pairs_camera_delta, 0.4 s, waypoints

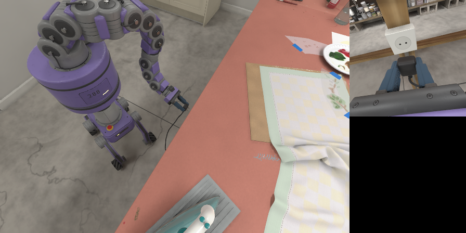R 59 -59 1012, 75 64 15, -55 73 -40, 35. Base. Camera 1499, 1 -48 -88

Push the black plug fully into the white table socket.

position x=+7 y=+11 z=+17 rotation rx=-5.1 ry=+4.3 rz=-6.5 grip=-35 | base forward=+0 left=+0 turn_left=+0.0
